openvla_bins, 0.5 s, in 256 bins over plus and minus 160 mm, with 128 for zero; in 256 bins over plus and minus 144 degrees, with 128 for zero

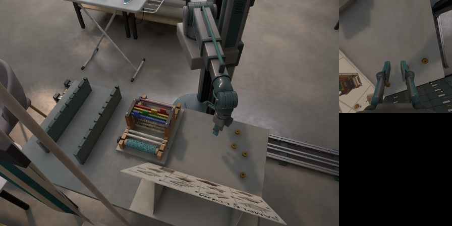R 232 82 1155, 1 59 81, 68 -59 43, 26. Base. Camera 1109, -1 -59 -81

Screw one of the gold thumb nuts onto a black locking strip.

187 161 152 128 118 114 69 128 128 128
